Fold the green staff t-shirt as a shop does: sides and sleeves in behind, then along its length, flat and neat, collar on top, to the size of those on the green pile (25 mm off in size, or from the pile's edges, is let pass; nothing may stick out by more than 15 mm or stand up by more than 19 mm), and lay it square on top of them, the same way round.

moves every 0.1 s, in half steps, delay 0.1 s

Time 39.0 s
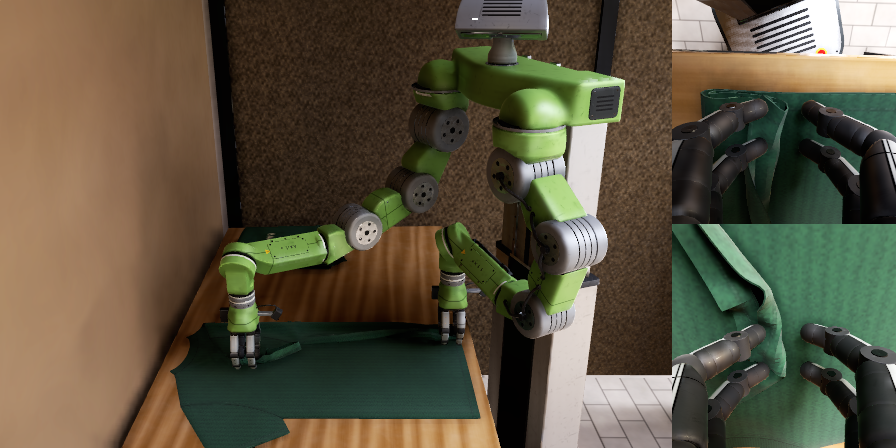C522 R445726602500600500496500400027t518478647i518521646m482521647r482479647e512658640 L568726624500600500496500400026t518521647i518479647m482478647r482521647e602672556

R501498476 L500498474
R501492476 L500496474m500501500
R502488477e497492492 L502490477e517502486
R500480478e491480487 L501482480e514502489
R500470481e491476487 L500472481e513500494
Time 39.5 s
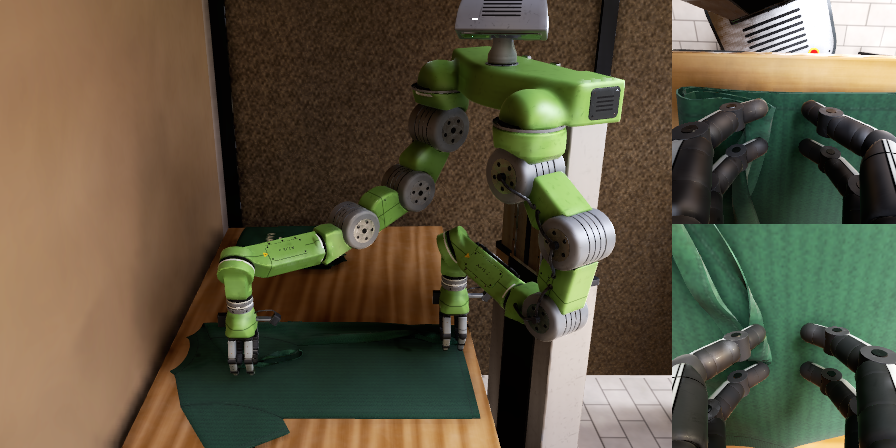C522 R444725595500600500496500400027t519478647i518521646m482521647r482479647e510656636 L568725616500600500496500400026t518521647i518479647m482479647r482521647e607671551

R500460486e493480490 L499462484e511498498
R502456489 L500456488e506498501
R502452492 L500454493
R501456494 L502460496
R502470499 L502472499
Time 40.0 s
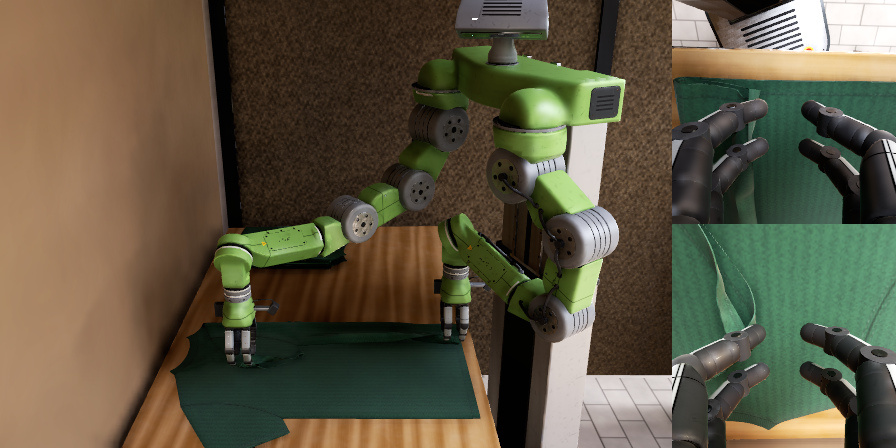C522 R444715591499600500496500400027t518478647i518521646m482521647r482479647e509650633 L567715612500600500496500400026t518521647i518479647m482479647r482521647e609669550

L502486499
R501498502
L501500502
hold
R503494501 L501496502
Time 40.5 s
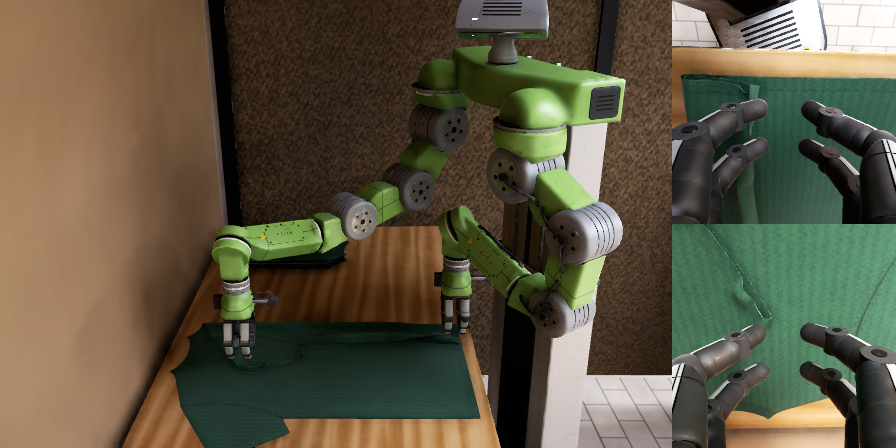C522 R444711590500600500496500400027t518478647i518521646m482521647r482479647e509649633 L568711612500600500496500400026t518521647i518479647m482479647r482521647e609668550

R501482502e497484499 L501482502e500486500
R501466502e497468499 L502466503e500470500
R501450502e497458499 L502454503e500458500
R504446502e500456500 L503450501e501454502
R502450503e499454498 L503452501e503454501
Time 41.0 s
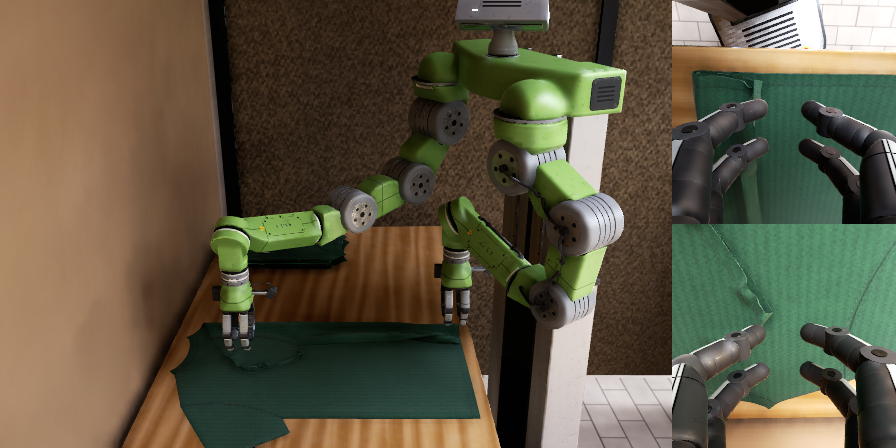C522 R444704590500600500496500400027t518478647i518521646m482521647r482479647e509643633 L567704612500600500496500400026t518521647i518479647m482479647r482521647e609662550

R501454502e497454499 L501454502e501456502
R501460502e497456499 L501460502e501460502
R501470502e499460498 L499470503e502464499
R501484502e500476500 L501486502e502480499
hold
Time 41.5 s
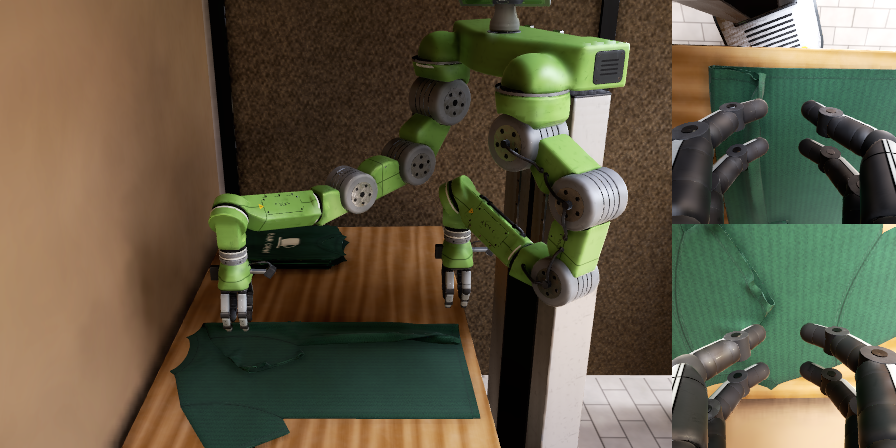C522 R444693590500600500496500400027t519478647i518521646m482521647r482479647e509631633 L567693612500600500496500400026t518521647i518479647m482479647r482521647e609650550

hold
L501498502
hold
R504498502
B500503494
B501508484
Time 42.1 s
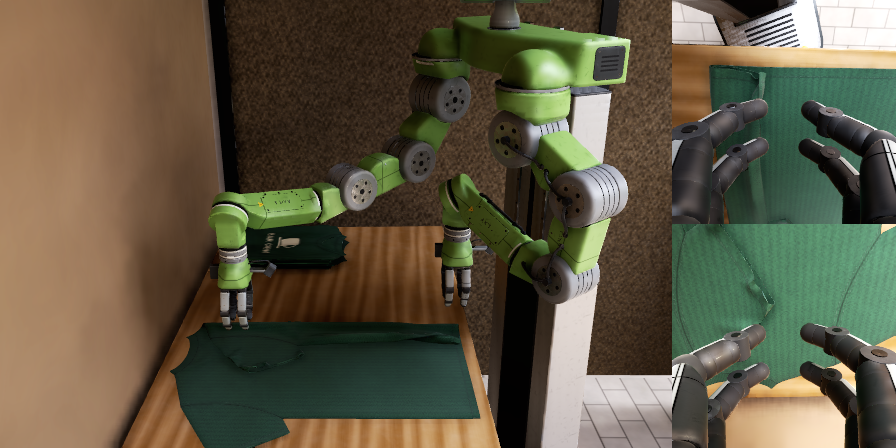C522 R444692590500600500496500400027t518478647i518521646m482521647r482479647e509630633 L567693612500600500496500400026t518521647i518479647m482479647r482521647e609649550

B501515471
B502521460
B502526449
B503530440
B504534433
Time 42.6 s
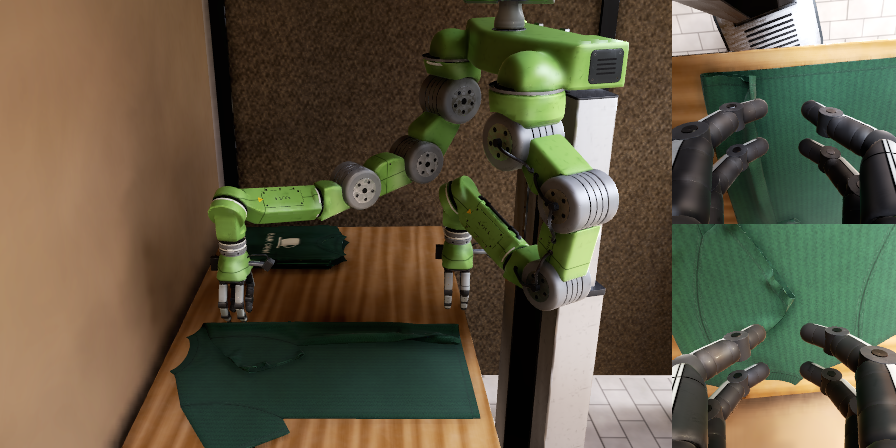C522 R442692601500600500484500401027t518478647i518521646m482521647r482479647e512630635 L567693607500600500484500401026t518521647i518479647m482479647r482521647e601649541

B504536428
B504537426
B505538425
B505538426
B504535429
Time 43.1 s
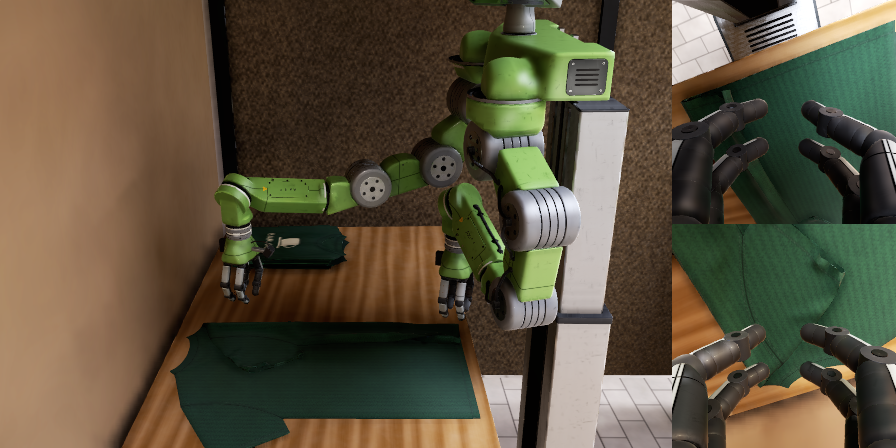C522 R443692624500600500458500409027t518478647i518521646m482521647r482479647e519630638 L565693596500600500457500409026t518521647i518479647m482479647r482521647e580649523

B503532436
B503529443
B503524452
B502518463
B501513475
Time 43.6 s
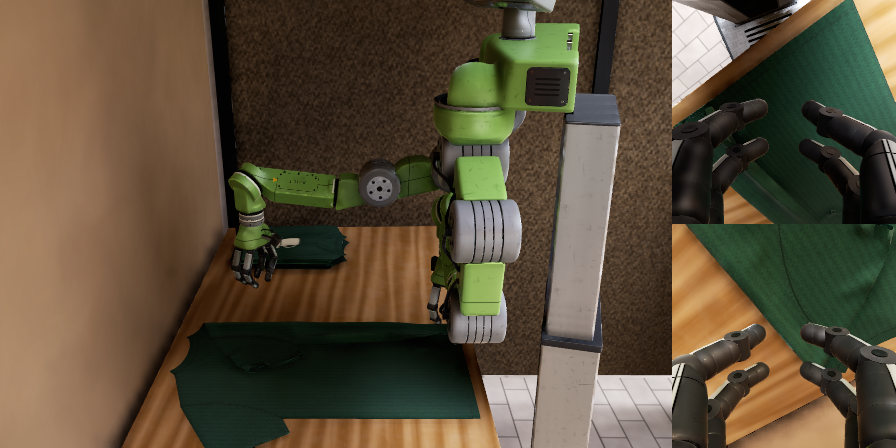C522 R449692643500600500438500422027t518478647i518521646m482521647r482479647e526630639 L561693587500600500438500422026t518521647i518479647m482479647r482521647e558649513

B500507487
hold
hold
hold
hold
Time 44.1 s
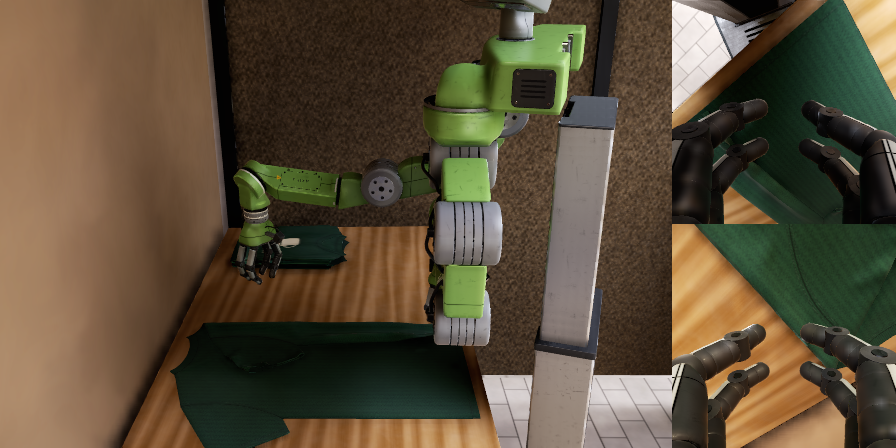C522 R450692647500600500434500425027t518478647i518521646m482521647r482479647e528631639 L560693586500600500434500425026t518521647i518479647m482479647r482521647e553649512

hold
R503498501t500499500i500501500m500501500r500499500 L500500500t500501500i500499500m500499500
R507500510t500494500i500507500m500506500r500493500 L496502505t500506500i500494500m500494500r500506500
R512500518500498500500t500493500i500508500m500508500r500492500 L490506511500498500500t500508500i500492500m500492500r500508500
R516500525 L485508514
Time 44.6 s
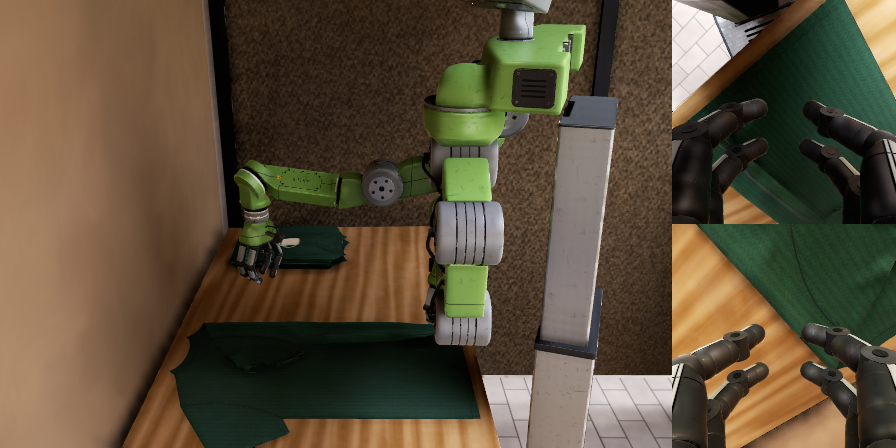C522 R451692647500600500434500425028t518478647i518522646m482522647r482478647e528631639 L559693586500600500434500425027t518522647i518479647m482479647r482521647e554649512

R517500530500498500500 L482508516500498500500
R517502530500498500500 L482508516
R517502530500496500500 L479508516501496502500
R521504532 L477510515
R523504532500498500500 L475510516501496502500
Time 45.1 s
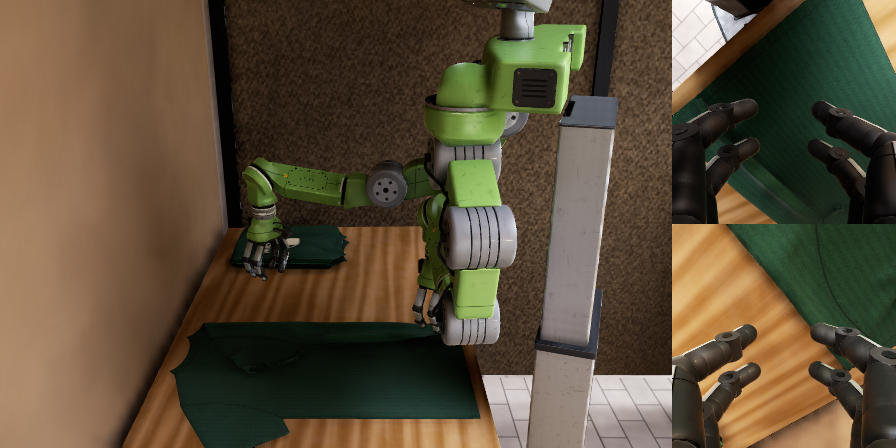C522 R455693655500600500436500423042t518471647i518529646m482529647r482471647e531633643 L554695590500600500436500423042t518529647i518471647m482471647r482529647e557652516

R525504534500496500500 L473510517
R526502536 L471510519500496500500
R527504535500496500500 L470512520500496500500
R527504535500496500500 L469512518501496502500
R528506532502496499500 L468512516501496502500
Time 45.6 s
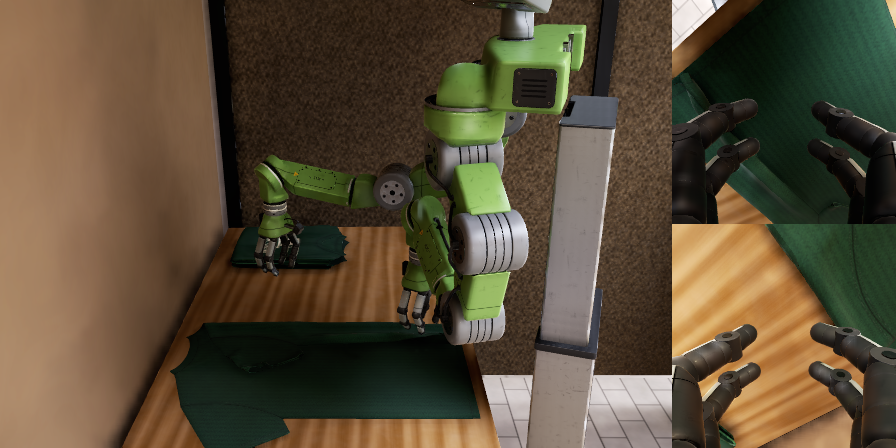C522 R461695664500600500438500421042t518471647i518529646m482529647r482471647e536636646 L545699595501600500438500421042t518529647i518471647m482471647r482529647e560655522

R530506531502496499500 L465512516501496502500
R530506528500496500500 L463512517501496502500
R532506527500496500500 L460512516499494503500
R533506521500494500500 L460510516
R531506518500494500500 L460510516500496500500
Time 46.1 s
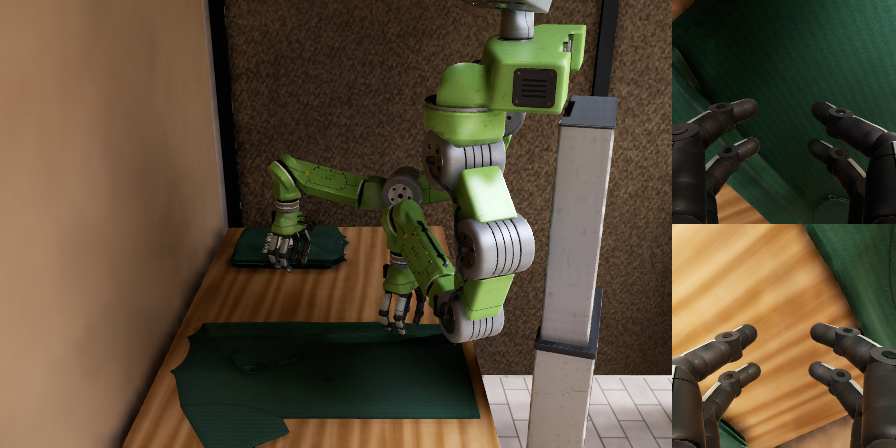C522 R469697673500600500442500419042t518471647i518529646m482529647r482471647e542639649 L535702600500600500442500419042t518529647i518471647m482471647r482529647e560657529

R531508511502496499500 L459510515500494500500
R530510506501496497500 L457508514501494502500
R531508499499494498500 L457506514501494502500e488512529
R529510493500494500500e512506497 L454506511501494502500e486514530
R530510488500494500500 L450506504501494502500
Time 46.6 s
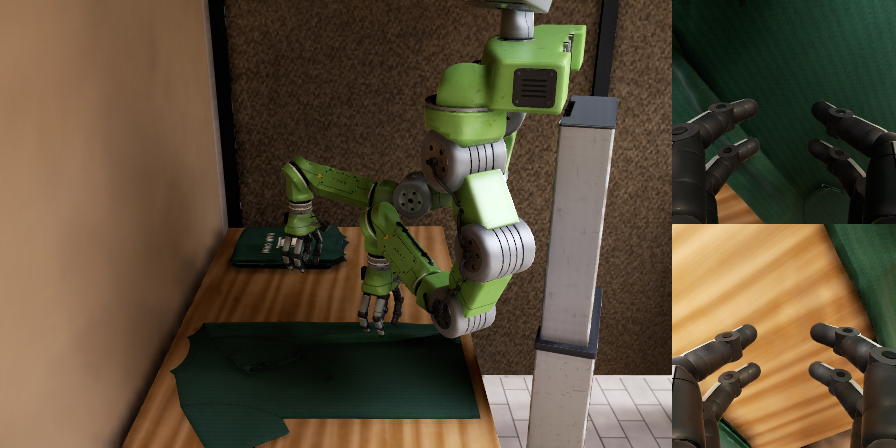C522 R477699676500600500446500416042t518471647i518529646m482529647r482471647e549643649 L523705604501600500446500416042t518529647i518471647m482471647r482529647e558660538

R534512483500494500500 L445506495501494502500
R539514479500492500500 L440506484501494502500
R540514477500492500500 L436504475501492502500
R545518473500494500500 L432506465499492503500
R545518471500494500500 L429506458499492503500
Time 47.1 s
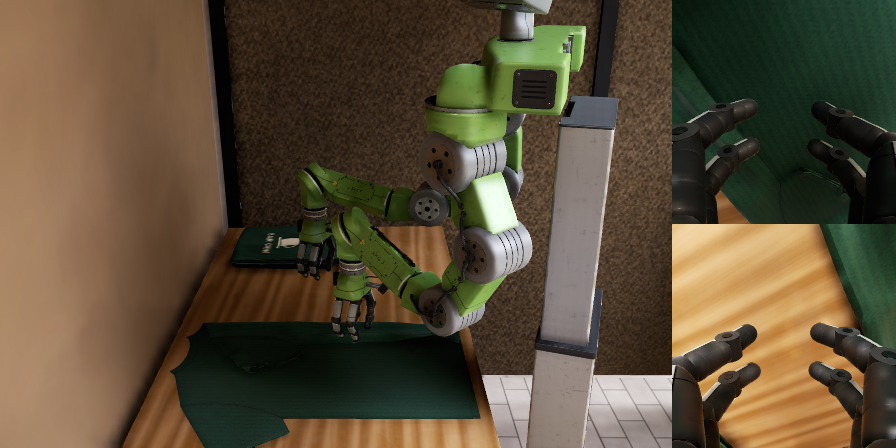C522 R486703672499600500452500412042t518471647i518529646m482529647r482471647e559647645 L507707602501600501451501413042t518529647i518471647m482471647r482529647e554661543

R546516468499492498500 L428504451499494503500
R548516467499492498500 L430504448498494501500
R549516466500494500500 L432502447498492501500
R548512464502494499500 L435502447499492503500
R549510461501492497500 L440500448499492503500
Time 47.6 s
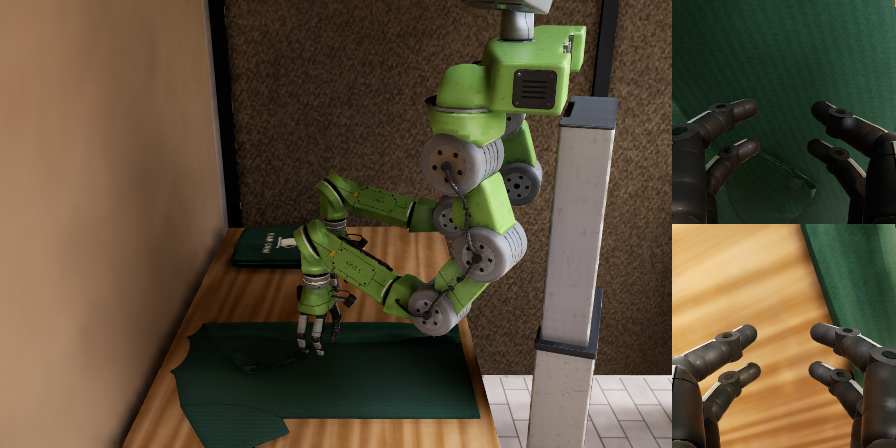C522 R499707663499600500457500410042t518471647i518529646m482529647r482471647e573652639 L487709589501600500458501409042t518529647i518471647m482471647r482529647e548662546

R546506461499492498500 L447500451498492501500
R543504456499492498500 L451498453498492501500
R539504451500492500500 L453496454499492503500
R537504440500492500500 L455494453499492503500
R534502430499492498500 L456492450498492501500
